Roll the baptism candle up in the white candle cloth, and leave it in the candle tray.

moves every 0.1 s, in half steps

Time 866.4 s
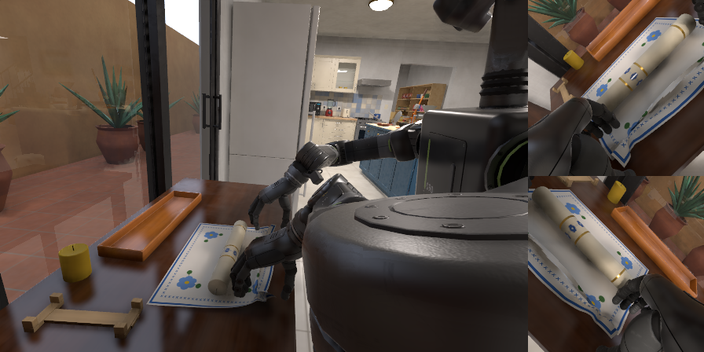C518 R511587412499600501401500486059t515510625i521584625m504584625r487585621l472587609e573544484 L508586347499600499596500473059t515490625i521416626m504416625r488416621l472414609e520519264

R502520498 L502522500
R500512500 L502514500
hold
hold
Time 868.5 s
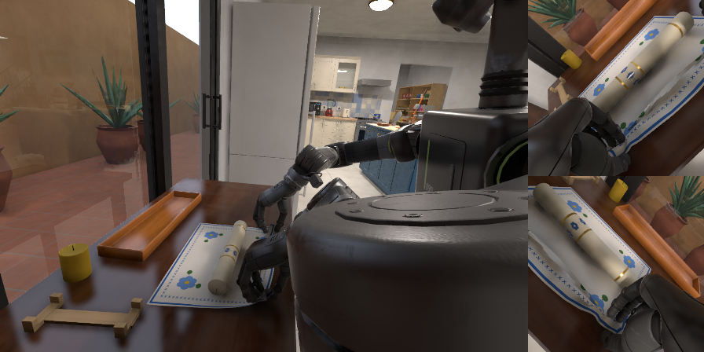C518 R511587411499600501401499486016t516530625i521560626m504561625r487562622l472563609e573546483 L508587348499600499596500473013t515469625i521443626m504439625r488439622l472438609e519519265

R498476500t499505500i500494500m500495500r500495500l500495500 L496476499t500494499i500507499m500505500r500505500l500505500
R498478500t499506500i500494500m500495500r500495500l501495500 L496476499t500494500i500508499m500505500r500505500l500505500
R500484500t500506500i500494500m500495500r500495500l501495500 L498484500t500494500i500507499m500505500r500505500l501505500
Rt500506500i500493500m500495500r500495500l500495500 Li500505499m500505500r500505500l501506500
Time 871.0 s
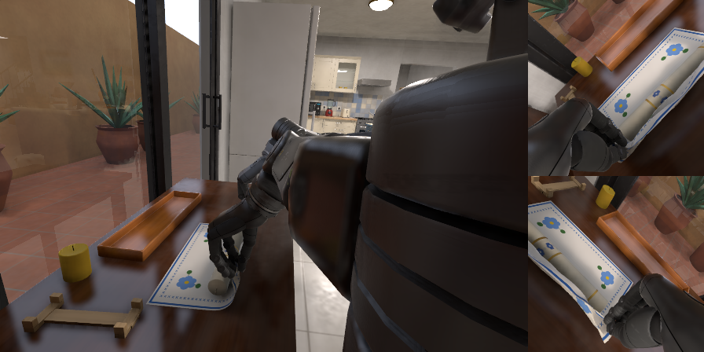C518 R496573415510599500401510486000t513543624i522549625m504550625r487547622l472549609e562537479 L493572347511599499596489473000t514460625i521448626m503451625r488453622l472451609e522510262

R432508506499500478500 L431506502500500476500e484496524
R439520505500500476500t503514495 L437516501499500478500
R445524504499500478500 L445524502499500480500
R453532503499500482500 L455532501499500482500
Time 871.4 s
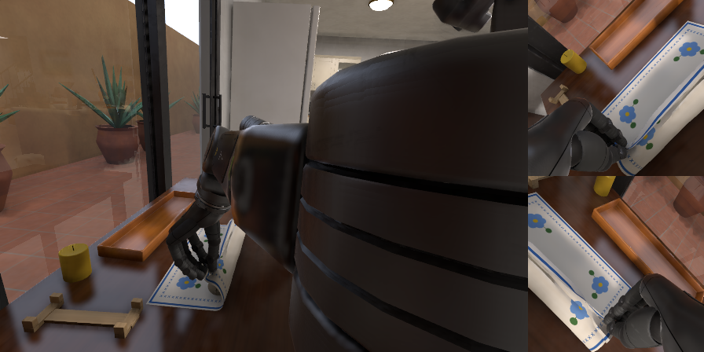C518 R483576416527596499405527486000t513543624i522549625m504550625r487547622l472549609e553535470 L480575347527596498592473473000t514459625i521448626m503451625r488453622l472451609e518511268

R463534503500500486500 L465534503500500484500
R473532502500500488500 L475532502500500488500
R482522501499500492500 L484522502499500492500
hold
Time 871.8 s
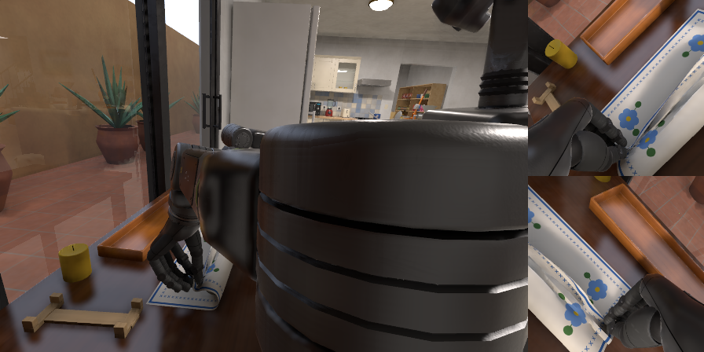C518 R477582416537593498408536485000t513543624i522549625m504550625r487547622l472549609e548536463 L474582347537593497589464473000t514459625i521448626m503451625r488453622l472451609e515514273

L500500500
hold
hold
hold
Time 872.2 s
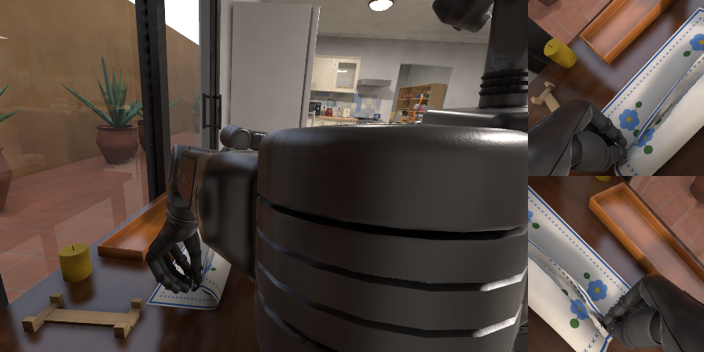C518 R477583416536593498408536485000t513543624i522549625m504550625r487547622l472549609e547536462 L474582347537593497589464473000t514459625i521448626m503451625r488453622l472451609e515515273

hold
hold
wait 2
L500498500
R498498502t503510496i499494498m501499499r500503500l499502500 L496498501t502486495i500509497m501500499r500497500l499497500
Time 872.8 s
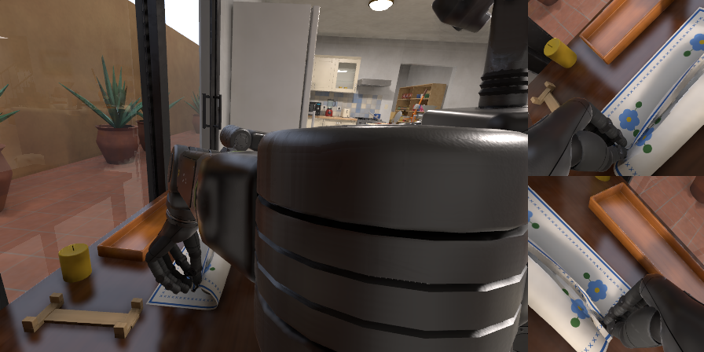C518 R477583416536593498408536485000t513543624i522549625m504550625r487547622l472549609e547536462 L474582347537593497589464473000t514459625i521448626m503451625r488453622l472451609e515515273

R492500501t502495499i500509501m500510500r500508500l498511501 L490500502t501501498i500496500m500489500r500492500l498489501
R484502500t502481501i499520501m500520501r500519501l499521501 L484500502t501517499i500482500m500478500r499481501l499477501
R476502498t501476501i499523500m500523501r500521500l501523500 L478500501t500521499i499478499m500481500r500477501l500479500
R472496500m500515500r501515500 L473494502t500521500i500480499m501484500r500484500
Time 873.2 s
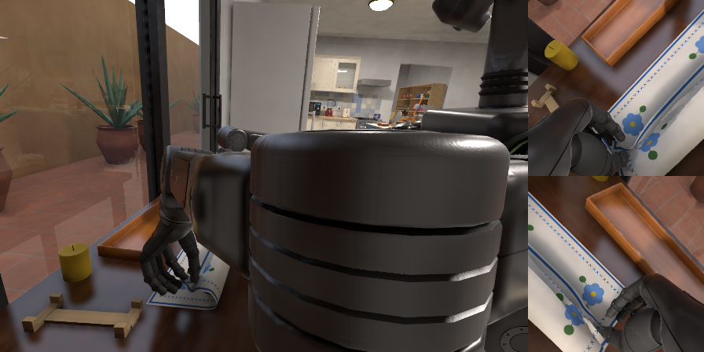C518 R474583416537593498408536485022t515529625i521565626m504567626r487564622l471568610e546536460 L471583348537593497589464473022t515471624i521435626m503433625r487436623l471431611e514515275

R469488502m500507499r500510499l501508499 L471488504t500510500i500491499r501490499l502492499
R474476500r500506500l501504499 L473476502500500500500m500496500r500495499e491488519
R482462501i500501500 L482462499
R499446496501502504500 L497444493500500502500
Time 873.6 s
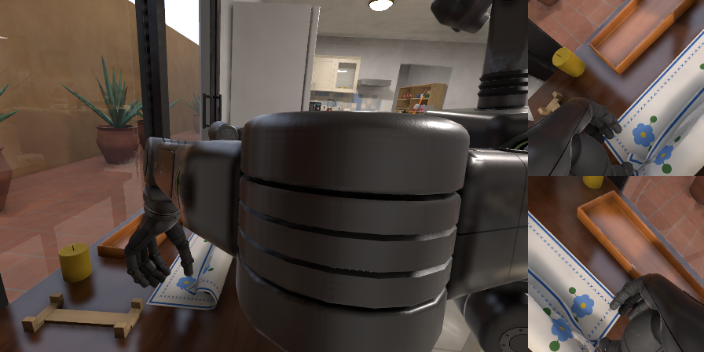C518 R468580416537593498408536485039t515519625i521573626m504574625r487574622l472576609e542533455 L465579348537593497589463473040t515481624i521426625m504426625r487426622l473424610e513514278

R518436488501504510500 L514430488501500506500
R543450468503506523500e524490544 L538438473500500514500
R562472452503508533500e535506554 L558456460501500520500
R574490438502510541500e537518550 L572466450500500524500
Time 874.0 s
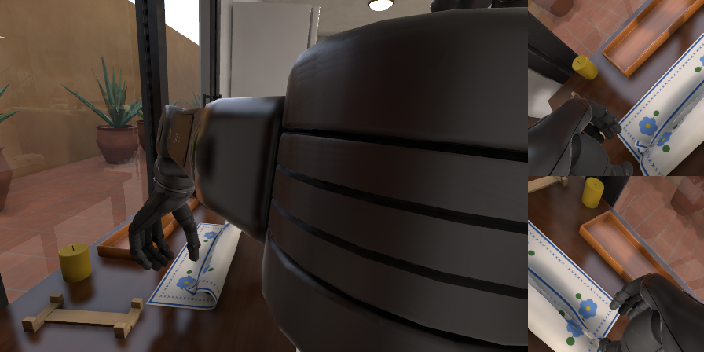C518 R474571411523597499403523490040t515519625i521574626m504574625r487574622l473577609e546531463 L471568343529596498592472473040t515481624i521426625m504426625r487425622l473424610e518508268

R586496426501512549500 L587466442502500527500
R595500415502514553500 L596466437502500529500
R600502412502514557500 L592470439502500529500
R593502415500514555500 L577476447500500524500e573506432
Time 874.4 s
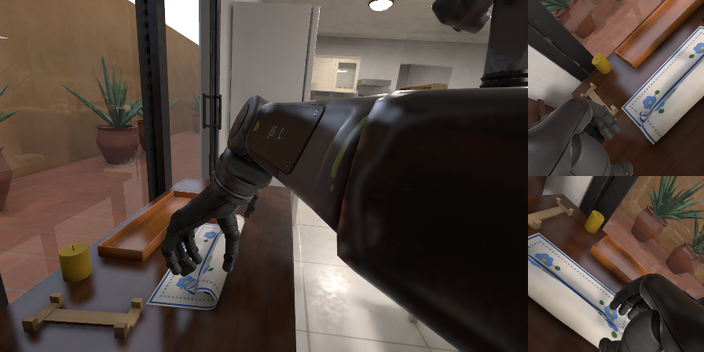C518 R490571395487599501401487499040t515519625i521574626m504574625r487574622l473577609e551538467 L487562331509600500596491473040t515481624i521426625m504426625r487425622l473424610e533509250

R584502423501512551500 L554484461499500518500e555502456
R570500438500510542500 L533490479499500510500
R553500453499508532500 L515494492499500504500
R535500471499504520500 L506498499
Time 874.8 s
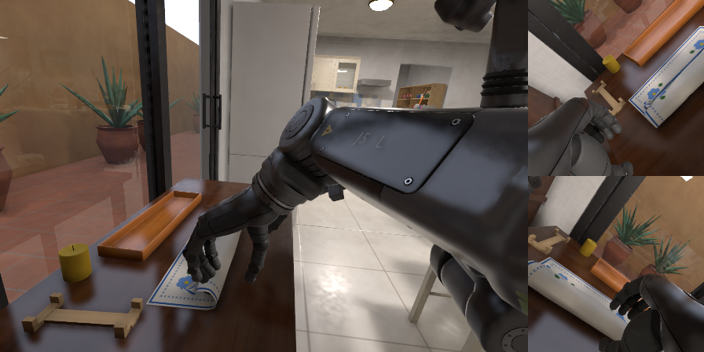C518 R503571382458591503410458506040t515519625i521574626m504574625r487574622l473577609e548546458 L495560325500600500596500473040t515481624i521426625m504426625r487425622l473424610e541509243

R516498486501502510500
R507498497
hold
hold
hold
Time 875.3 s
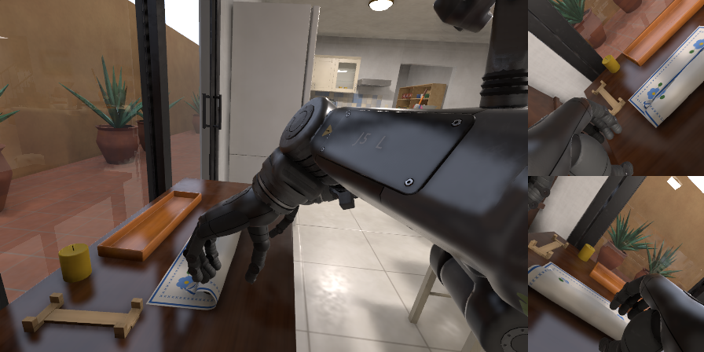C518 R505571380454589503412454507040t515519625i521574626m504574625r487574622l473577609e547548455 L495560325500600500596500473040t515481624i521426625m504426625r487425622l473424610e541509243

hold
hold
R502500502
hold
hold
R502498502
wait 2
Rt508504500i500507500m500502501
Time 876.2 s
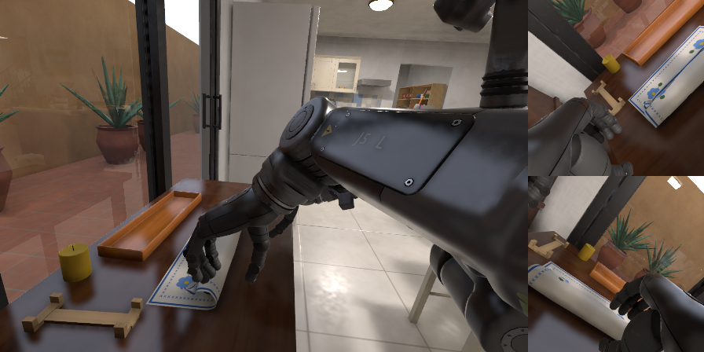C518 R505571380454589503412454507040t515519625i521574626m504574625r487574622l473577609e547548455 L495560325500600500596500473040t515481624i521426625m504426625r487425622l473424610e541509243

Rt535521496i501522499m500515503r500508501l499501500
Rt551542482i503551487m500537501r499525501l496512498
Rt545559465i505558475m500567484r496554489l492527492
Rt513564455i504543476m501557480r496557479l490539482
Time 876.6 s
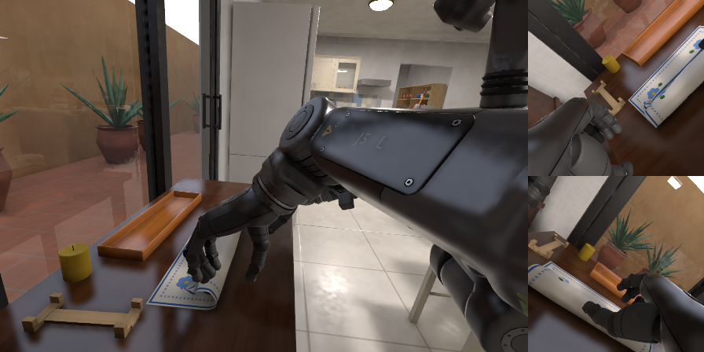C518 R505571380454589503412454507046t566555610i524620616m503612627r486601623l469589607e547548455 L495560325500600500596500473040t515481624i521426625m504426625r487425622l473424610e541509243

Rt488549464i502519485r496542477l493529483
Rt486526481i501508492m501512490l496516487
Rt491509494i501505495m500509491r499508492l498505494
Rt496502499l498506494
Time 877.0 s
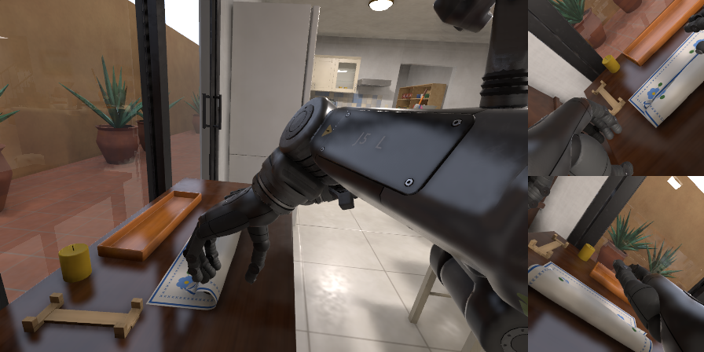C518 R505571380454589503412454507028t558602575i527642599m504649607r482643600l461618589e547548455 L495560325500600500596500473040t515481624i521426625m504426625r487425622l473424610e541509243

R502512502l499504496
R504530503t499501499e504510501
R504556501e512522504
R506574499500498500500e518532503
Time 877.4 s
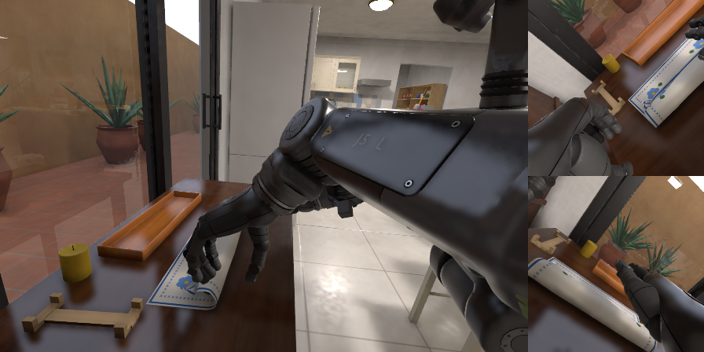C518 R505577380454589503412454507030t556604574i527644597m504653602r482645598l460622586e548550456 L495560325500600500596500473040t515481624i521426625m504426625r487425622l473424610e541509243

R504582501e522536503
R501578504500498500500e519532505
R493564503e516524502
R488550502
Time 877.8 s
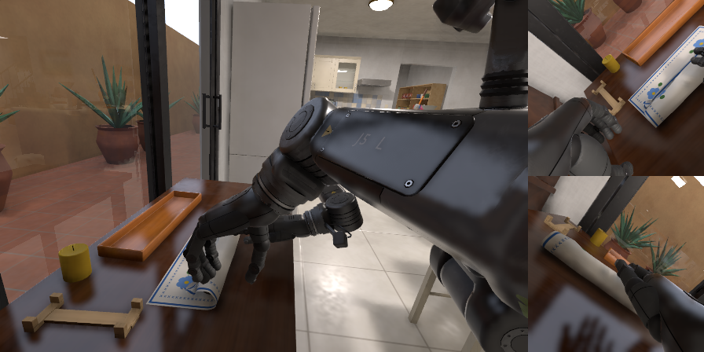C518 R505593380454589503411454505030t556604574i527644597m504653602r482645598l460622586e552556456 L495560325500600500596500473040t515481624i521426625m504426625r487425622l473424610e541509243

R486536502
R488532502
R475518502
R459508502i499500500e490490497
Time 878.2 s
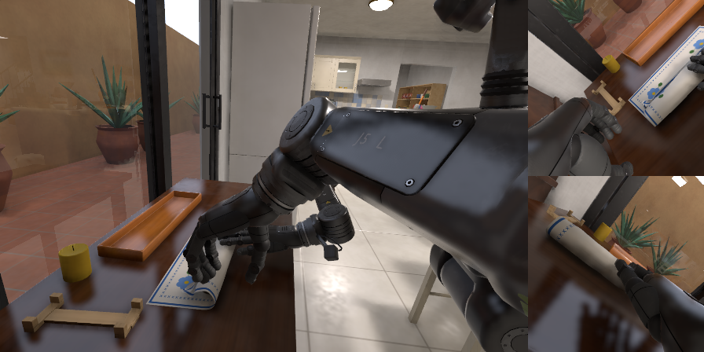C518 R501599380454589503412454505030t556604574i527645595m504653602r482646596l460622586e553558456 L495560325500600500596500473040t515481624i521426625m504426625r487425622l473424610e541509243

R445502504i500499501e485484494
R433500504e483482491
R429498504i500498502e485484490
R429498504e486484488
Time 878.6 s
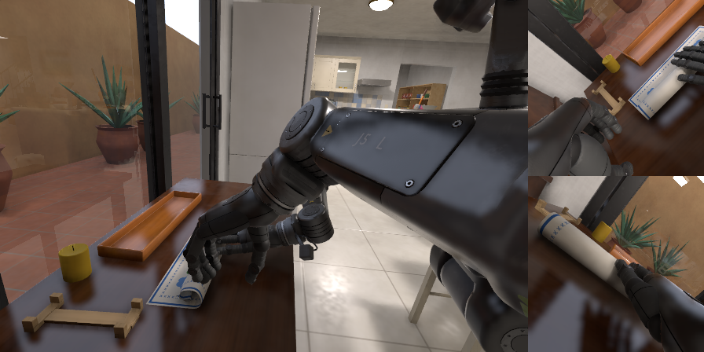C518 R488599381454589504411454505030t556604574i527644596m504653602r482645597l460624583e550555454 L495560325500600500596500473040t515481624i521426625m504426625r487425622l473424610e541509243

R429498504e484486486
R431502504e485488482
R429502504e483490479
R431500504t500498503e483488477
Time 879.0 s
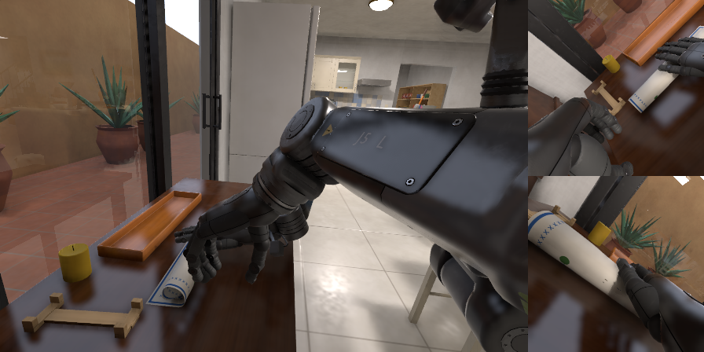C518 R473599381454589503412454506028t555605572i527643597m504653602r482645597l460623585e547552451 L495560325500600500596500473040t515481624i521426625m504426625r487425622l473424610e541509243

R433500504e481488475
R433500504t501498504e482488471
R431502504t500498503e483490467
R428502506t500499503e481490463
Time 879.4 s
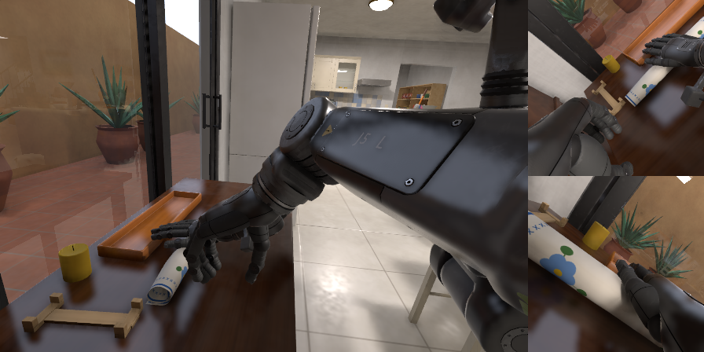C518 R459598382454589502411454506029t555604575i527643597m504653602r482645597l460623585e543550446 L495560325500600500596500473040t515481624i521426625m504426625r487425622l473424610e541509243

R426504505t501499502e482492459
R426506505e482494455
R436508507e484496457
R448506509t502499500e487496462
